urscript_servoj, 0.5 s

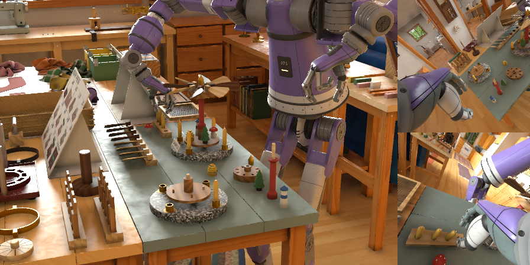R joints 57 98 -86 95 123 -71 -147, 157 -473 100, 0 0 -100, -58 81 0, 27, tips 15 26 124, 24 68 125, 6 68 125, -10 40 66. L joints 106 99 -81 124 108 -60 -24, 360 326 327, 0 0 -100, -70 71 0, 44, tips 15 -17 124, 23 -76 125, 6 -76 126, -10 -40 66. Torso joints 482. Base. Camera 1581 1000 701, -70 -63 -32, -67 75 -2
servoj([1.0024, 1.7180, -1.4978, 1.6648, 2.1534, -1.2362, -2.5644]) # right
rq_move(183) # right
set_thumb([0.015, 0.026, 0.124]) # right
set_index([0.024, 0.068, 0.125]) # right
set_middle([0.006, 0.068, 0.125]) # right
set_ring([-0.010, 0.040, 0.066]) # right
servoj([1.8537, 1.7341, -1.4158, 2.1647, 1.8793, -1.0449, -0.4131]) # left
rq_move(139) # left
set_thumb([0.015, -0.017, 0.124]) # left
set_index([0.023, -0.076, 0.125]) # left
set_middle([0.006, -0.076, 0.126]) # left
set_ring([-0.010, -0.040, 0.066]) # left
set_torso([0.482])
set_base([0.000, 0.000, 0.0000])

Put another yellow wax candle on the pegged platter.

servoj([0.9836, 1.6961, -1.5235, 1.6288, 2.1624, -1.2062, -2.6014]) # right
set_thumb([0.015, 0.025, 0.124]) # right
set_ring([-0.010, 0.040, 0.065]) # right
servoj([1.8536, 1.7335, -1.4157, 2.1650, 1.8787, -1.0450, -0.4122]) # left
set_index([0.023, -0.076, 0.126]) # left
set_ring([-0.010, -0.040, 0.065]) # left
